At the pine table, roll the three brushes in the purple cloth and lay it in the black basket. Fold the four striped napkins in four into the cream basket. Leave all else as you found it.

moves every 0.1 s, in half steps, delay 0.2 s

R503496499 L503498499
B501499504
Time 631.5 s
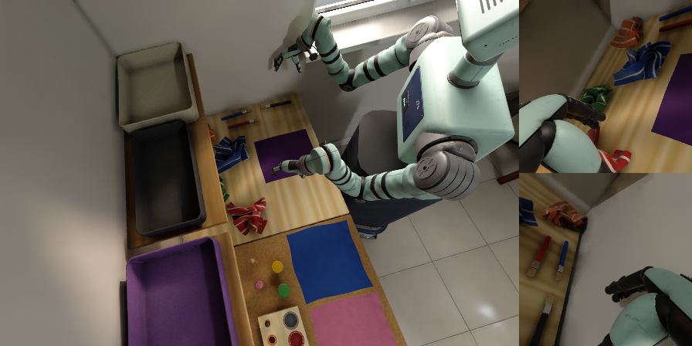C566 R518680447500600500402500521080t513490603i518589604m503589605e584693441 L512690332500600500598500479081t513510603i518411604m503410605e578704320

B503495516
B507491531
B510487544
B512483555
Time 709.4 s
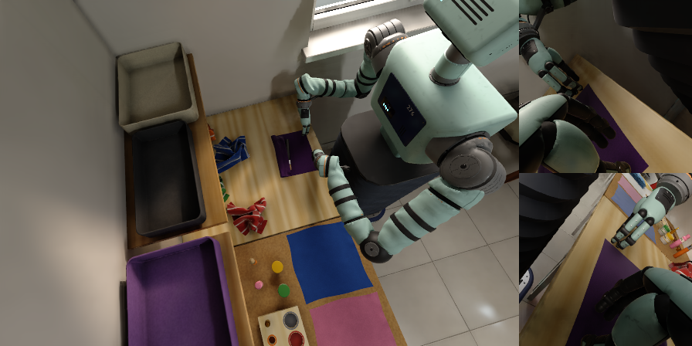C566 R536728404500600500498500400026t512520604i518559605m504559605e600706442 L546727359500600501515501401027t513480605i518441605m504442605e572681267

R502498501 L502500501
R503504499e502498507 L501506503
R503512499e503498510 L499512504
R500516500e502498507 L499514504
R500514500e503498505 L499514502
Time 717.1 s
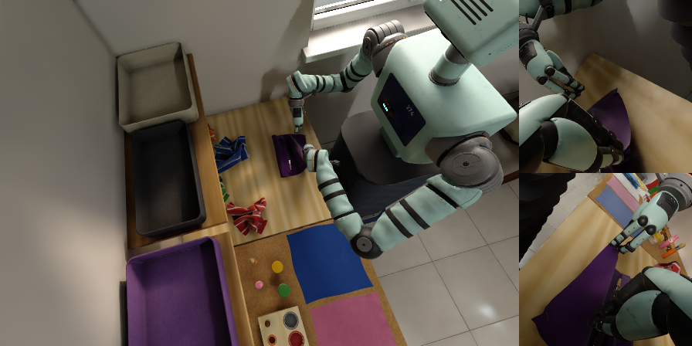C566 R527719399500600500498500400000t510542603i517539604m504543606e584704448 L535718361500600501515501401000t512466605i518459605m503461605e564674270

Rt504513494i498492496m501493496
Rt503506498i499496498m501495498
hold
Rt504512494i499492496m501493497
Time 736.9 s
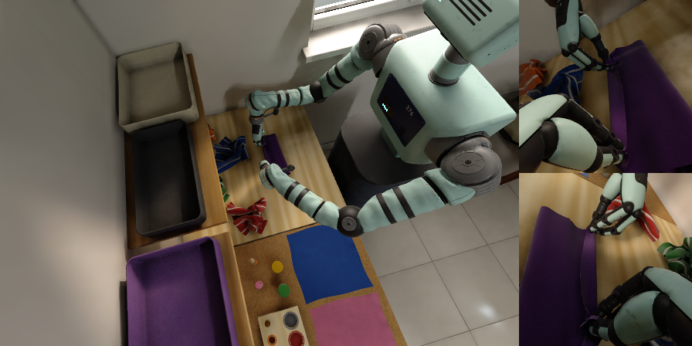C566 R487728389520598504465511407000t512535604i516546605m503539605e550698431 L494727351520598505557493418000t513466605i519459605m503461605e554671285

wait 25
Rt503524487i500486493m502493495 Lt503473486i497517491m501507495
Rt502508495i501497498m501505499 Lt501490495i499503498m500495499
Rt501490499i502509500m501515500 Lt500508499i500488501m500487500
Rt501485500i502512501m501516500 Lt500515500i500485501m500485501
Rt500482501i501514501m501513500 Lt500518500i499483500m501486500
Rt500489501i500507501m501510500 Lt500511500i499489499m501490500
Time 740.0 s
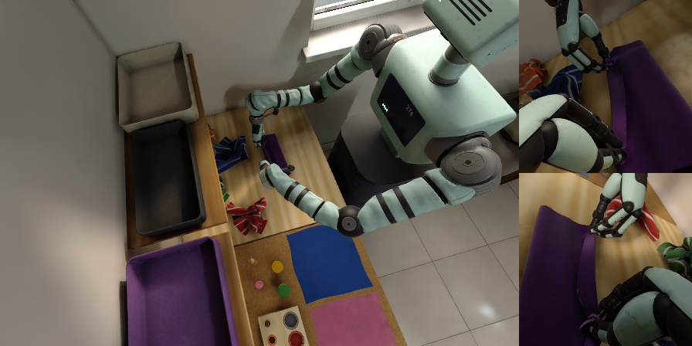C566 R487728389520598505465512407000t513535603i517547604m503543605e550698431 L494727351520598505557493418000t512465604i518456606m503456605e554671285

Rm500505500 Lt500504500i499496499
Rt500500501 Lm500498500
Li500501500
Rt500501500 Lt500499500
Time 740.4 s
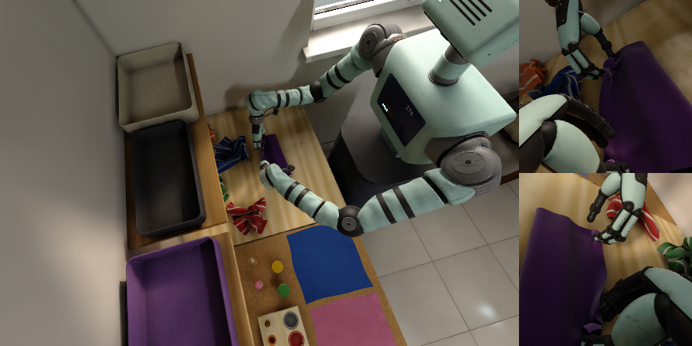C566 R487728389520598505465512407027t513519605i517559605m503559605e550698431 L494727351520598505557493418027t513481604i517441605m504441605e554671285

R500496500 L503496497
R497494501 L500494494
R495492503 L498492493
R496492505 L498492493
R498486506 L501488492
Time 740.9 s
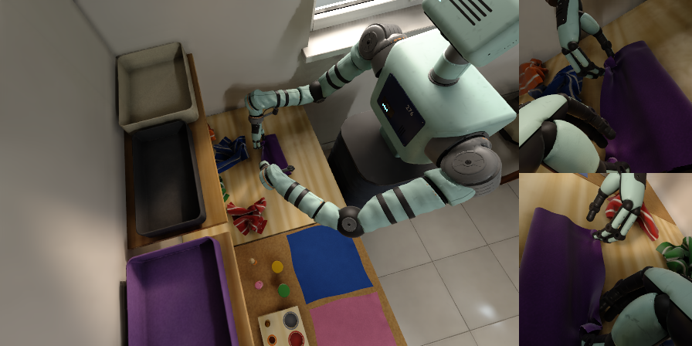C566 R486728389520598505465512407026t513520604i517559605m503559605e550698432 L494727350520598505557493419026t513480604i518441605m504441605e554671284

R501478504 L505480491
R501474504 L507474492
R500474506 L505474491
R506474508501506504500e506502502 L506474494499494504500
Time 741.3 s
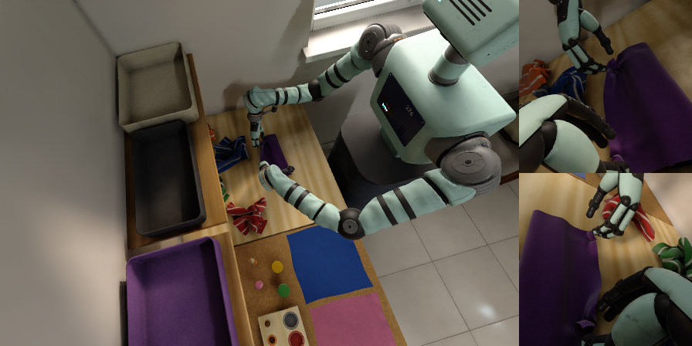C566 R485725390520598505465512407026t513520604i517559605m503559605e548697433 L494724348520598505558493419026t513480604i518441605m504441605e554670283

R509474510498516512500 L513474494496486511500
R513474511498522518500 L516474495494482517500
R515474511498522518500 L518474496494482517500
R513474511498522518500 L518474496494482517500
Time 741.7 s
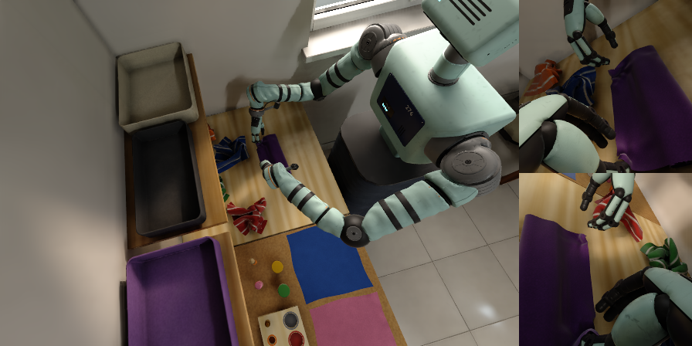C566 R486720392514599502457508410026t513520604i517559605m503559605e550698434 L495719347514599504563494423026t513480604i518441605m504441605e555668277

R512474508498522518500 L518476496494480517500
R511482506498516512500 L513482498496486511500
R506490502
L503496499
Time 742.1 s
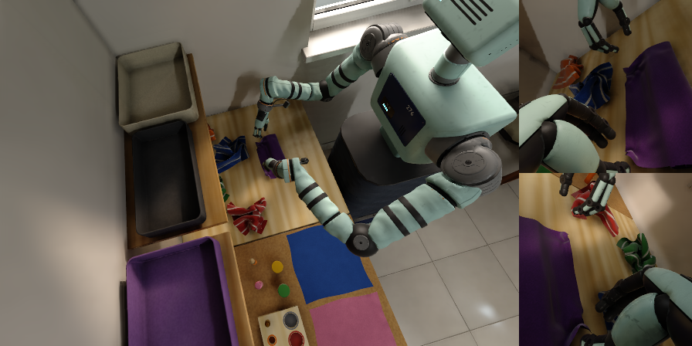C566 R488715394501600500442500418026t513520604i517559605m503559605e559702436 L499714346501600501574500433026t513480604i518441605m503441605e558668271

R500498500502500501500 L501496498500500500500
hold
Rt500499500i500501500m500501500 Lt500501500i500499500m500499500
R500508494500492500500t500497500i500503500m500503500 L498508506500506500500t500503500i500497500m500497500
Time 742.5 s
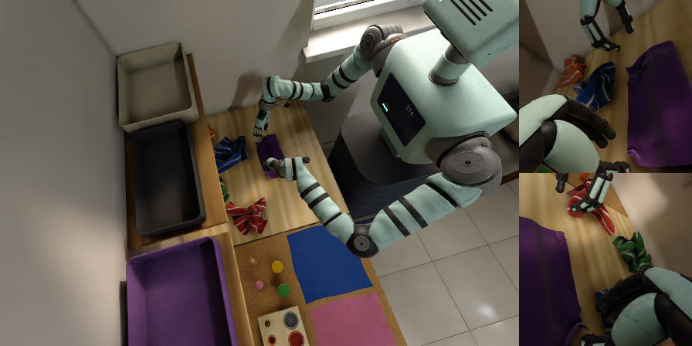C566 R488715395500600500441500419026t513520604i517559605m503559605e561702436 L499714346500600501575500434026t513480604i518441605m503441605e559668270

R494526485500480500500 L490526511500516500500
R490538480500472500500 L485538514499524502500
R489540477500470500500e483496482 L484540516499526502500
R491538478499470502500 L486538516500526500500
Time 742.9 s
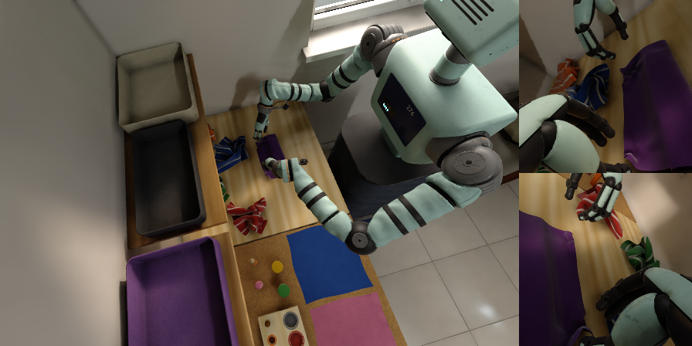C566 R487719392500600500449500414031t513518604i517562605m503561605e560702435 L497718348500600500569500428031t513483604i518439605m503439605e558668272

R493538478499470502500 L486538516500526500500
R495530484500478500500 L492530512502518501500
R500520494 L499520504
R503512499 L502514501499502502500
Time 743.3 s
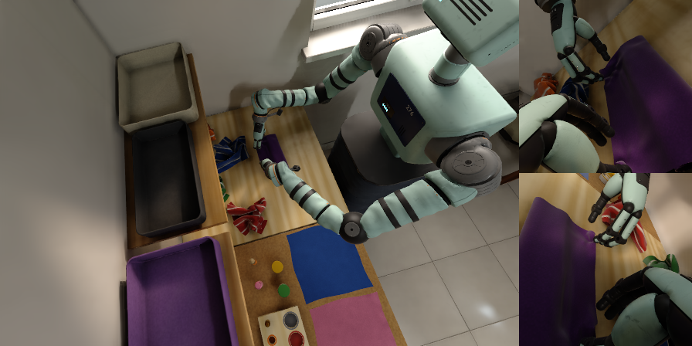C566 R484729388500600500470500405032t513517604i518562605m503562605e556701432 L493727351500600500554500416032t512483604i518438605m503438605e555670280

R503512499 L504514499
R503510499 L504510499
R503508499 L503506499
R502506501 L501506498
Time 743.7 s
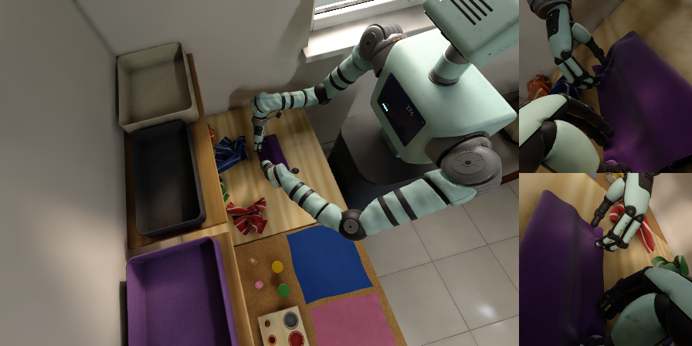C566 R484732387500600500472500404032t513517604i518562605m503562605e556701431 L493731352500600501552501415032t512483604i518438605m503438605e556672282

R502504501 L502506501
R502504501 L502502501
hold
Ri500499500
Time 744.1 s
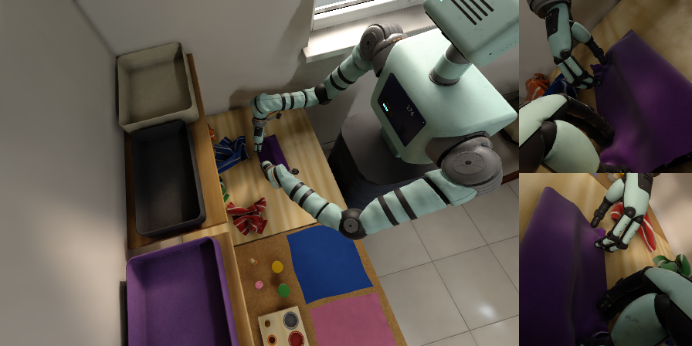C566 R484733387500600500472500404032t513517604i517562605m503562605e556701431 L493733352499600501552501415032t512483604i518438605m503438605e556673283

hold
Lt501499500
R502504501t500504500i500495500m500496500 Lt501494500i500505500m500505500
R503504499 L502500501
Ri500495500m500496500 L501502503t500495500m500505500
R503504499t500504500i500495500m500496500 Lt500496500i500505500m500505500
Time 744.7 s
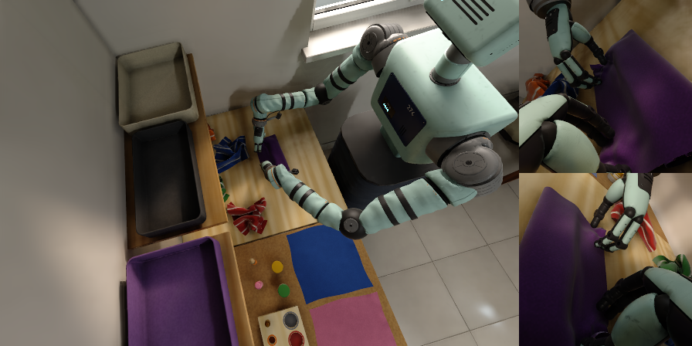C566 R484733387500600500472500404030t513517604i517560605m503560605e556701431 L493733352499600501552501415029t513482604i518440605m503440605e556673283

R503504499t500504500i500494500m500496500 L501502503t500496500i500505500m500505500
R503504499m500496500 Lt500495500i500505500m500505500
R503504499t501504500i500494499m500495500 L501502503t500495500i500506500m500505500
R503504499t500504500i500493499 L501502503t500495500i500506500m500505500
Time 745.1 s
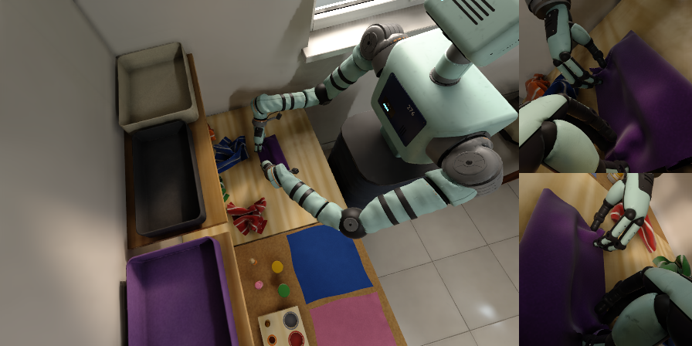C566 R484733387500600500472500404023t512520604i517557606m503556605e556701431 L493733352499600500552501415022t512479605i518444606m503445605e556673284

R503504499t500504500m500495500 Lt500495500i500507500m500505500
Rt501505500i500495500m500495500 L502502501t500495500i500508499m500505500
R501504496t501505500i500496500m500495500 L502502501t500495500i500508499m500505500
Rt501506500i500496500m500495500 L501502503t500495500i500507500m500505500
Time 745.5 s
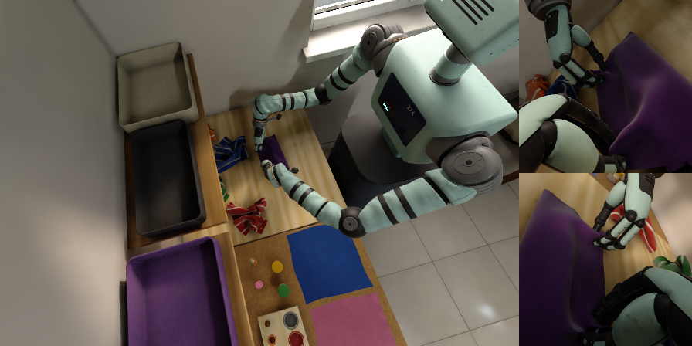C566 R485733386500600500472500404014t512523605i517550605m503550605e556701431 L493732353499600501552501415010t512473605i518450606m504452605e556673284

R503504497t501500500i500495500m500495500 Lt500494500i500506500m500505500
Ri500495500m500495500 Lt501493500i500505499m500506500
Ri500495500m500495500 Lt501492499i500505498
Ri500494499m500495500 Lt501490499
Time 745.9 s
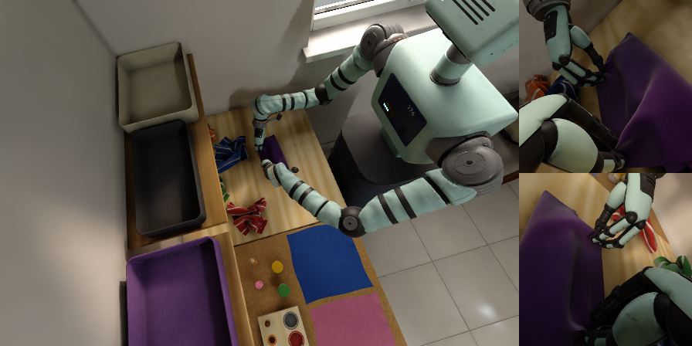C566 R485733386500600500472500404007t512525605i517545605m503544605e556701430 L493732353500600500552501415001t512470605i518457606m503458606e556673285

Rm500495500 Lt501490497i500504498m500503498
R502504501t501506499i500497499m501499499 Lt501485495i499507497m500504497
Rt502511498i500496498m501498498 L501504498t502483494i499509496m501505497
Rt502513497i500495498m501497498
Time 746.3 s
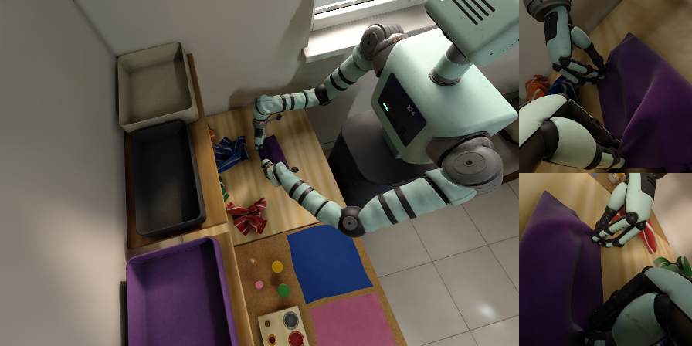C566 R485733386500600500472500404003t512524604i517540605m503539606e556701430 L493732353500600500552501415000t512470607i518460605m503460606e555673285

hold
Rt501509498
Rt502515495i499494497m500495498 Lt502477492i496511495m500507497
Rt503524490i498488493m501492496 Lt503468485i495517491m500510495
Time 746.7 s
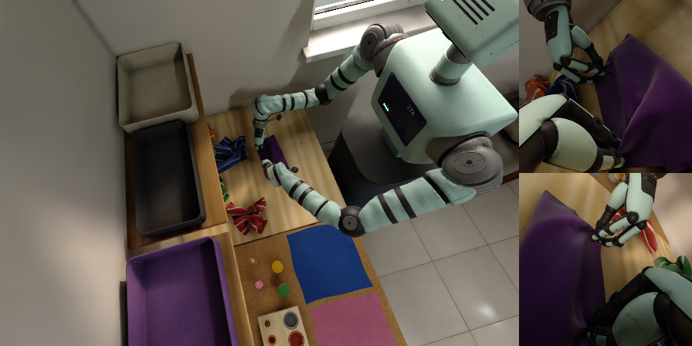C566 R485734386500600500472500404000t512530604i518536603m504538605e556701430 L493732353500600500552501415000t513470606i520460605m504460605e555673285

R502500501t504527487i498485491m501490494 L502500501t504465482i494519489m500511493
R504494501 L504496501t504464482i495520489
R504488501t505527487m502491495 L504490499
R506484502 L506484500
R508482501 L508480501
